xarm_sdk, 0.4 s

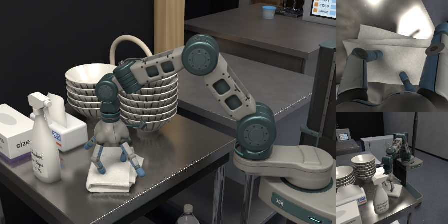R 411 -483 857, 0 0 -100, 100 7 0, 70, tips 0 -44 157, 124 0 138, 0 45 157, -124 0 138. Camera 1116 430 1583, -65 -62 -43, -69 72 1
arm.set_servo_cartesian([410.9, -483.0, 856.7, -179.9, 0.1, 94.1])
arm.set_gripper_position(372)
arm.move_thumb(0.0, -44.3, 157.4)
arm.move_index(123.9, 0.0, 138.3)
arm.move_middle(0.0, 44.9, 157.4)
arm.move_ring(-123.9, 0.0, 138.3)

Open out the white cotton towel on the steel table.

arm.set_servo_cartesian([408.0, -466.3, 855.8, -180.2, -0.3, 77.5])
arm.set_gripper_position(379)
arm.move_thumb(0.0, -44.5, 157.5)
arm.move_index(124.0, 0.0, 137.9)
arm.move_middle(0.0, 46.2, 157.5)
arm.move_ring(-124.0, 0.0, 137.9)
